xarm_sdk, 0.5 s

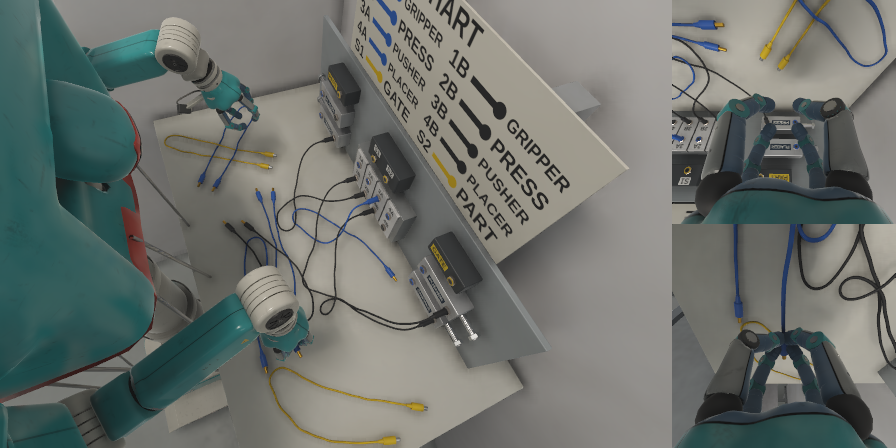R 257 -219 83, 8 -13 -99, 79 -60 15, 7, tips 0 -7 121, 8 0 122, 0 13 123, -13 0 123. L 332 280 162, 43 -1 -90, -64 70 -31, 31, tips 0 22 123, 22 0 123, 0 -22 123, -22 0 123. Base. Camera 237 -331 764, 26 40 -88, 91 -40 9
right.set_servo_cartesian([257.3, -219.1, 83.2, 171.6, 3.1, 52.2])
right.set_gripper_position(49)
right.move_thumb(0.0, -7.4, 120.9)
right.move_index(7.5, 0.0, 121.9)
right.move_middle(0.0, 13.2, 123.3)
right.move_ring(-13.4, 0.0, 123.5)
left.set_servo_cartesian([332.0, 279.5, 161.8, -161.0, 17.5, -131.9])
left.set_gripper_position(207)
left.move_thumb(0.0, 22.1, 123.0)
left.move_index(22.3, 0.0, 123.1)
left.move_middle(0.0, -22.0, 122.9)
left.move_ring(-22.0, 0.0, 123.5)
base.move(0.0, 0.0, 0.0)

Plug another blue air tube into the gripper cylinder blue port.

right.set_servo_cartesian([315.2, -211.4, 153.7, 167.4, 0.4, 75.6])
right.set_gripper_position(0)
right.move_thumb(0.0, 4.9, 113.5)
right.move_index(-14.2, 0.0, 106.7)
right.move_middle(0.0, -11.2, 107.8)
right.move_ring(11.4, 0.0, 107.1)
left.set_servo_cartesian([332.2, 279.6, 161.7, -161.0, 17.5, -132.0])
left.set_gripper_position(210)
left.move_thumb(0.0, 22.7, 123.0)
left.move_index(22.4, 0.0, 123.2)
left.move_middle(0.0, -22.0, 123.3)
left.move_ring(-21.9, 0.0, 123.5)
